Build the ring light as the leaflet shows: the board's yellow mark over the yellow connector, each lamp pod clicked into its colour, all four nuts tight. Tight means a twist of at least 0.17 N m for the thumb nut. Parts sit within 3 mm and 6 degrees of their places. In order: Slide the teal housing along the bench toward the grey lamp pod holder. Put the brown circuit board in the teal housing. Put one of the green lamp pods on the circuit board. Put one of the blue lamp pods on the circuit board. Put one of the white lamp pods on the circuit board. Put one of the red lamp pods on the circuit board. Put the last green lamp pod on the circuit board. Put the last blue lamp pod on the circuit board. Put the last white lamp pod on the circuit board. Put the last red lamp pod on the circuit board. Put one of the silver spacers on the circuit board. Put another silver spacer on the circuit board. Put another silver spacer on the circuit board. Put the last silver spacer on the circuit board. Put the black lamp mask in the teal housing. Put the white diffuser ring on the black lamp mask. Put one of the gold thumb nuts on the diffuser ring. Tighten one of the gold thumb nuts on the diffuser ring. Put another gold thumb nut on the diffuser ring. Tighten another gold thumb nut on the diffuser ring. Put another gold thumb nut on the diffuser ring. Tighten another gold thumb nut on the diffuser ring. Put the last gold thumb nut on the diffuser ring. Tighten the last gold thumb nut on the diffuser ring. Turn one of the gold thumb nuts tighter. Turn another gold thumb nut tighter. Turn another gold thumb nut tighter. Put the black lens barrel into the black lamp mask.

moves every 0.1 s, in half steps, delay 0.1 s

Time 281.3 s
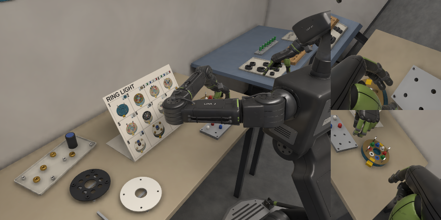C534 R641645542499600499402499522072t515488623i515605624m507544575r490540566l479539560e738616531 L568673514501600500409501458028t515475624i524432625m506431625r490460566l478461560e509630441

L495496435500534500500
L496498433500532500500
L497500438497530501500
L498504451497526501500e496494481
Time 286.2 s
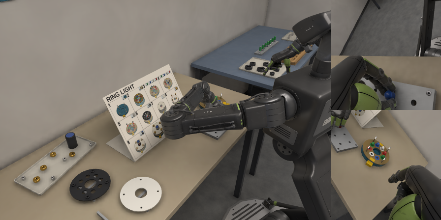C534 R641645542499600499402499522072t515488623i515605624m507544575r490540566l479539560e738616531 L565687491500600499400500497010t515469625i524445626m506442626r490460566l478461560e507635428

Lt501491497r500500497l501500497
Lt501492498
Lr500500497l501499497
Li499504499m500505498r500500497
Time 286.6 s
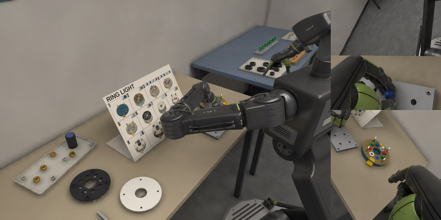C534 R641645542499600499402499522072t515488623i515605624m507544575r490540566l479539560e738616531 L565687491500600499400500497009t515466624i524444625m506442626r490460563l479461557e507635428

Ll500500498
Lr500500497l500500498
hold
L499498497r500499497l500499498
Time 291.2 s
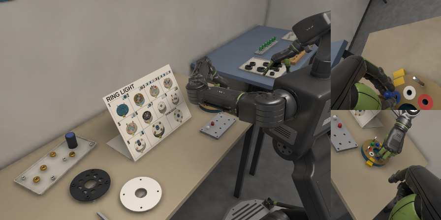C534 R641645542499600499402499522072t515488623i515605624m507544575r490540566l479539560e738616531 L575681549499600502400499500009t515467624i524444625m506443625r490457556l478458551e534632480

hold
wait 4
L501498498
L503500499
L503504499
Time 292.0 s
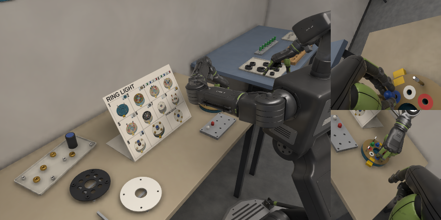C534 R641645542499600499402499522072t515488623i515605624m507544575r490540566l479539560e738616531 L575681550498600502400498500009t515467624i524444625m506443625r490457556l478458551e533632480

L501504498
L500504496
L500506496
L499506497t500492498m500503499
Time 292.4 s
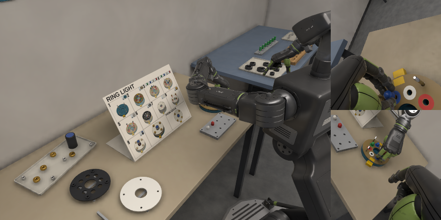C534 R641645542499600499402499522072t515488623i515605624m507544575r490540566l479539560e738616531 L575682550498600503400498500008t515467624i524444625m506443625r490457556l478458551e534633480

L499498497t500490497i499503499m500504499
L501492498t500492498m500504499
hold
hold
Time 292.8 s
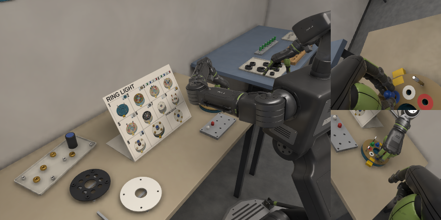C534 R641645543499600499402499522072t515488623i515605624m507544575r490540566l479539560e738616531 L575683550498600502400498500008t515466624i524444625m506442626r490457556l478458551e534633480

hold
hold
hold
hold
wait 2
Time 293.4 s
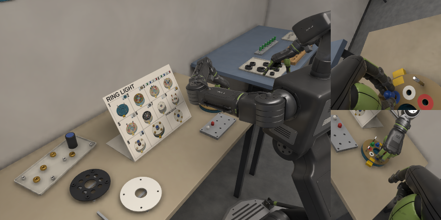C534 R641645542499600499402499522072t515488623i515605624m507544575r490540566l479539560e738616531 L575683550498600502400498500008t515466624i524444625m506442626r490457556l478458551e534633480

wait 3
Lt500494499
hold
hold
Lt500493498i500502500
hold
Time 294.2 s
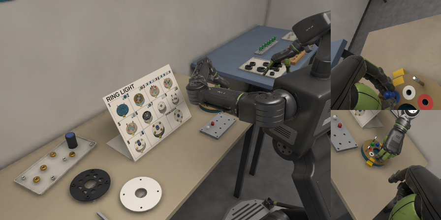C534 R641645542499600499402499522072t515488623i515605624m507544575r490540566l479539560e738616531 L575683550498600502400498500009t515467624i524444625m506442626r490457556l478458551e534633480

hold
hold
hold
hold
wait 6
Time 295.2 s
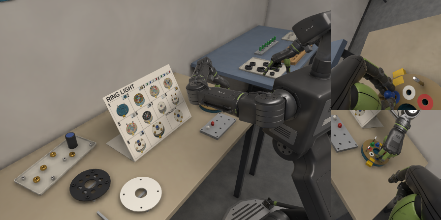C534 R641645542499600499402499522072t515488623i515605624m507544575r490540566l479539560e738616531 L576683550498600502400498500008t515466624i524444626m506442626r490457556l478458551e534633480

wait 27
L498500496502500497500
L498500496503500495500
L497500498
L497500498504500498500t501494498m500505497
L499500497
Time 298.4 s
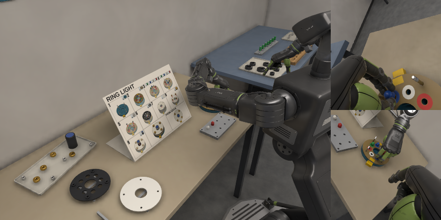C534 R641645542499600499402499522072t515488623i515605624m507544575r490540566l479539560e738616531 L575683550500600504400500500008t515466624i524444626m506442626r490457556l478458551e533634480

L499500497501500498500
L499502497
L500504496
L500504496
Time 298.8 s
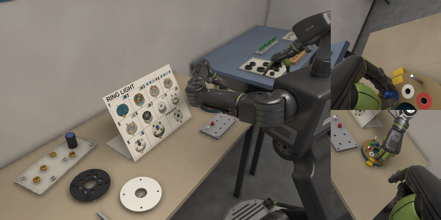C534 R641645542499600499402499522072t515488623i515605624m507544575r490540566l479539560e738616531 L575684550502600505400502500009t515467624i524444626m506443625r490457556l478458551e533635479

L499506497
L498508499t500492498i499503498
L498504499t500493499i499503499m500504499
hold
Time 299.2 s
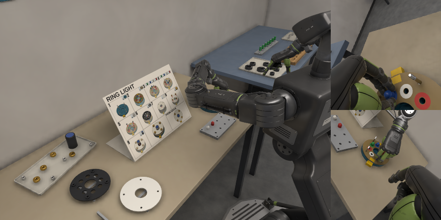C534 R641645542499600499402499522072t515488623i515605624m507544575r490540566l479539560e738616531 L575685550502600505400502500008t516467624i524444625m506443625r490457556l478458551e533636479

Lt500491498i499504499m500505498
Lt500490496m500506497
Lt500490497i499505498
hold
Lt500494499i499503499m500503499
Lt500499500i499500500m500501500
Lt500501500i500498500m500498500
Lt500503500i500496500m500496500
Lt500508500i501489500m500490500r500501501l500501501
Lt500510500i501486500m500488500r500503503
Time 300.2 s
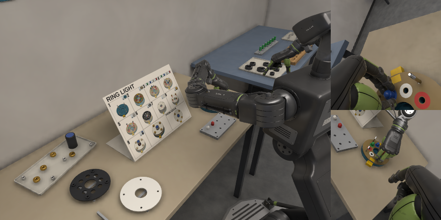C534 R641645542499600499402499522072t515488623i515605624m507544575r490540566l479539560e738616531 L575685550502600505400502500012t515468624i524443625m506441625r490457556l478458551e533636479

Lt500505500i500486500m500493500r500502506l501502505
Lt500501500i499489500m500498500r500501504l501501504
Lr500500503l501502504
Lr500500502l500500504
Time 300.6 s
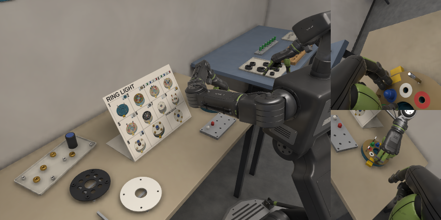C534 R641645542499600499402499522072t515488623i515605624m507544575r490540566l479539560e738616531 L575685550502600505400502500031t515476624i524429625m506431625r490460561l478461555e533636479

L499496497i500499501r500500502
L499490497i500501501r500500502
L500478500i500503501r500500502l501500501
L500462500i500505500r500500502
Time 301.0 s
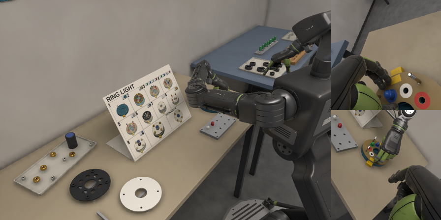C534 R641645542499600499402499522072t515488623i515605624m507544575r490540566l479539560e738616531 L575685550502600505400502500032t516475624i523426625m506431625r490460564l478461559e533636479

L499454494r500500502
L494454484i500503500
L490464467
L482478446497502501500e461490461
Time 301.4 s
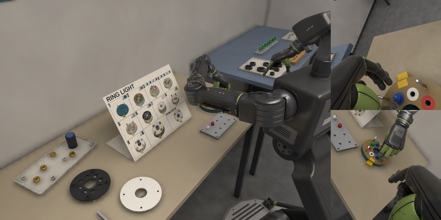C534 R641645542499600499402499522072t515488623i515605624m507544575r490540566l479539560e738616531 L575676549502600505400502500029t515475624i523431626m506431625r490460566l479461559e531632478

L474492429
L470496421
L468496420497502501500
L467496419
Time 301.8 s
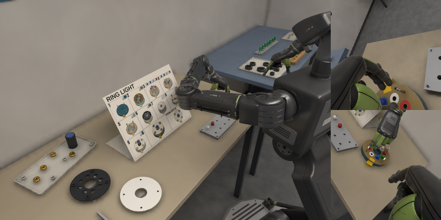C534 R641645542499600499402499522072t515488623i515605624m507544575r490540566l479539560e738617531 L570674535501600504400501500029t515475624i523432626m506431625r490460566l479461559e521632467

L467496422497504501500e463498431
L467498422
L468498420496502500500
L468498420496502500500
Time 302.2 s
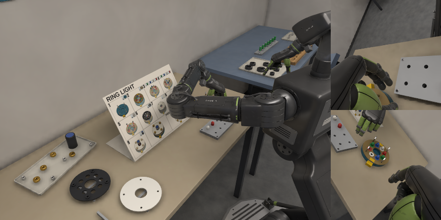C534 R641644542498600499402499522072t515488623i515605624m507544575r490540566l479539560e738616531 L562673518500600503400500503029t515475624i523432626m506431625r490460566l479461559e513632451

L467498422
L466498423497502501500e481490426
L468498427496502500500
L475502436
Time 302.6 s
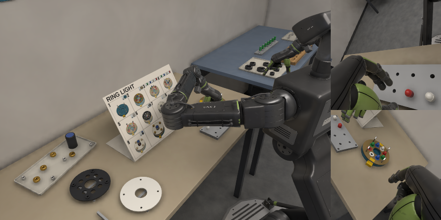C534 R641645542499600499402499522072t515488623i515605624m507544575r490540566l479539560e738616531 L555673500500600501400500504029t515475624i523432626m506431625r490460566l479461559e508631435

L483510449497502501500
L489522469
L494530487
L499524494
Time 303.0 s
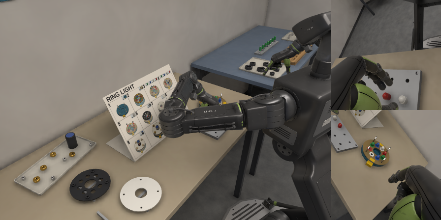C534 R641644542499600499402499522072t515488623i515605624m507544575r490540566l479539560e738617531 L550676490500600500400500505029t515475624i523432626m506431625r490460566l479461559e506631424

L501514498
L500506500
hold
L501498498
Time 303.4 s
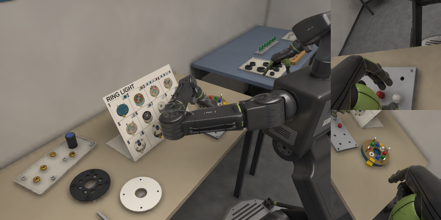C534 R641645542499600499402499522072t515488623i515605624m507544575r490540566l479539560e738617531 L550680489500600499400500505029t515475624i523432626m506431625r490460566l479461559e507632424

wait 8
L501504498
L500510500
L500516500
L501522498
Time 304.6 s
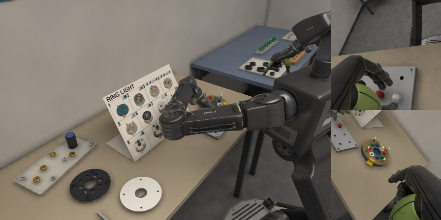C534 R641644542499600499402499522072t515488623i515605624m507544575r490540566l479539560e738617531 L550681489500600499400500505029t515475624i523432626m506431625r490460566l479461559e507633424

L501522498
L500518500
L500514500
L501510498
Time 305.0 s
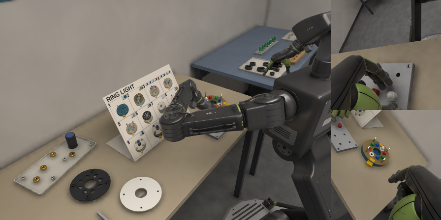C534 R641644542499600499402499522072t515488623i515605624m507544575r490540566l479539560e738617531 L550686490500600499400500505029t515475624i523432626m506431625r490460566l479461559e507635424

L501504498
hold
hold
Lt500495500i500506500m500505500
hold
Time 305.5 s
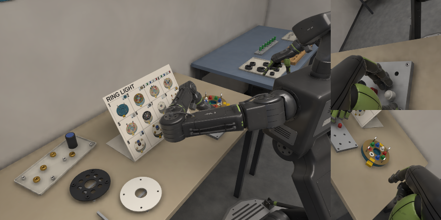C534 R641644542499600499402499522072t515488623i515605624m507544575r490540566l479539560e738617531 L550687490500600499400500505029t515475624i523432626m506431625r490460566l479461559e507635424

Li500507500m500505500
Lt499496500i500507500m500505500
Lt499496500i500507500m500505500
Lt500496500i500507499m500505500
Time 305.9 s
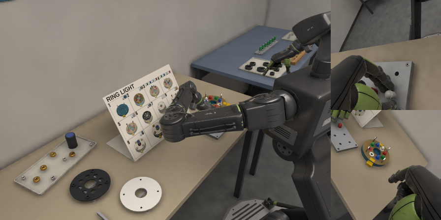C534 R641645542499600499402499522072t515488623i515605624m507544575r490540566l479539560e738617531 L550687490500600499400500505015t515469624i524440626m506438625r490460566l479461559e507635424

Lt500498500i500506499m500505500
Lt500501500i500502499m500505500
Lm500505500
hold
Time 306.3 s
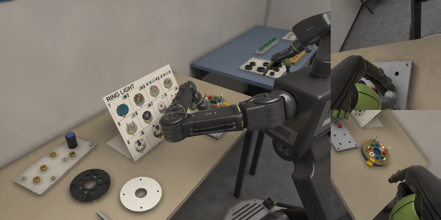C534 R641645542499600499402499522072t515488623i515605624m507544575r490540566l479539560e738617531 L550687490500600499400500505011t514470625i524444626m506444626r490460566l479461559e507635424

Lt501492498i499504499m500501499
Lt501487497i499506499m500502498r500500498l500500498
Lt501488497r500500497
Lt501490498i499506498m499504498r500500497l501500497
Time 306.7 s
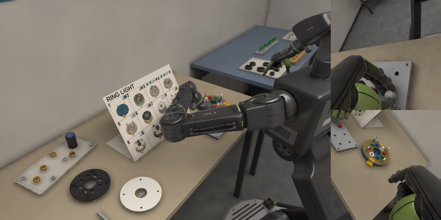C534 R641645542499600499402499522072t515488623i515605624m507544575r490540566l479539560e738617531 L550687490500600499400500505009t514468624i524444626m507444626r490460565l479461558e507635424

Lr500500497
Lt502490497m499505497r500500497l501500498
Li498506498r500500497l500500498
Lt502489497r500500497l500500498
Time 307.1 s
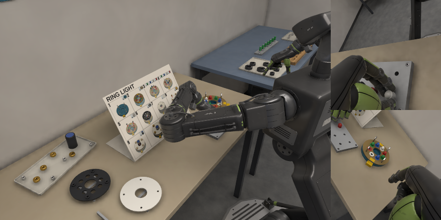C534 R641644542499600499402499522072t515488623i515605624m507544575r490540566l479539560e738617531 L550687490500600499400500505008t514468625i524445626m506445625r490460561l480461555e507635424

Lr500499497l500500498
Lm500504499l500499498
L500494500i499507498r500499498l500499498
L501488498i499507497r500499498
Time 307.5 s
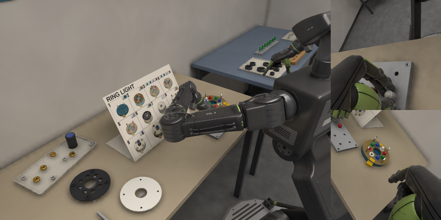C534 R641644542499600499402499522072t515488623i515605624m507544575r490540566l479539560e738617531 L550687490500600499400500505008t514467624i524444626m506445625r490459558l479460553e507635424

L501482498
L501480498t501488497i498508497r500499499l500499499e497486501
L501476498m500505497r499499499
L499470497
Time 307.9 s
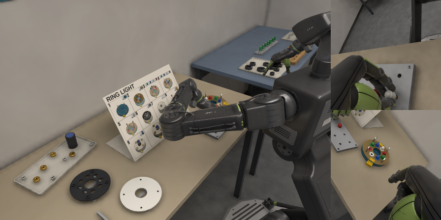C534 R641644542499600499402499522072t515488623i515605624m507544575r490540566l479539560e738617531 L550683490500600499400500505008t514467625i525445626m506445625r490458556l479459551e507633424

L501462498r500499499l500499500
L504450505
L513456525
L524470551
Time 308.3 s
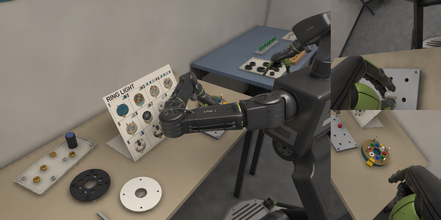C534 R640644542499600499402499522072t515488623i515605624m507544575r490540566l479539560e738617531 L551674491500600499400500505008t514467625i524445626m506445625r490457556l478458551e506631425

L531484570
L536492578
L537498579e521498582
L536498578
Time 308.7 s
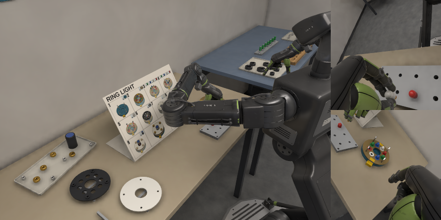C534 R641645542499600499402499522072t515488623i515605624m507544575r490540566l479539560e738617531 L558672507500600499400500505008t514467625i524445626m506445625r490457556l478458551e509631441

L534496577
L534494577
L533492578503500499500
L532494575
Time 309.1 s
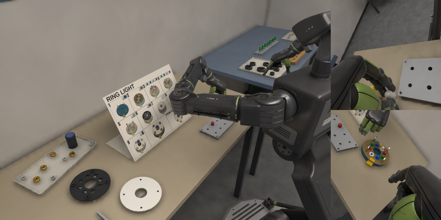C534 R641645542499600499402499522072t515488623i515605624m507544575r490540566l479539560e738617531 L566671524500600498400500505008t514467625i524445626m506445625r490457556l478458551e516631459

L529498569e544490564
L528500561t502488496m500504498
L521508545
L512520526
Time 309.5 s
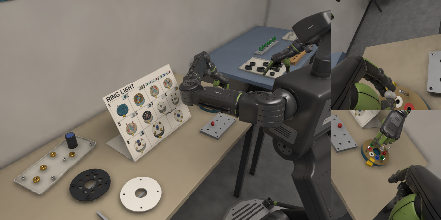C534 R641645542499600499402499522072t515488623i515605624m507544575r490540566l479539560e738616531 L573671540500600499400501505008t514467624i524445626m506445625r490457556l478458551e526629473

L504526512
L501530503
L499530497
L500522496
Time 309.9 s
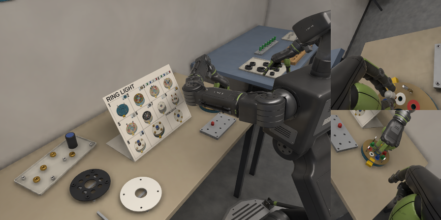C534 R641645542499600499402499522072t515488623i515605624m507544575r490540566l479539560e738616531 L574678542500600499400500505008t514467624i524445626m506445625r490457556l478458551e530632477

L502510497
hold
L499498497
hold
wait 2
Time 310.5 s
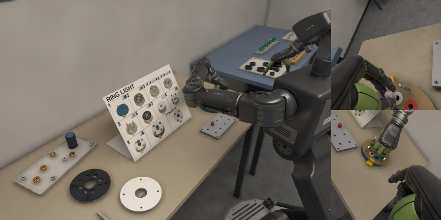C534 R641645542499600499402499522072t515488623i515605624m507544575r490540566l479539560e738616531 L574680542500600500400500505008t514467624i524445626m506445625r490457556l478458551e530634476

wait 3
L499500497
L499504497498500499500
L499506497498500496500i497509497m500504499
L499506497
L498504499
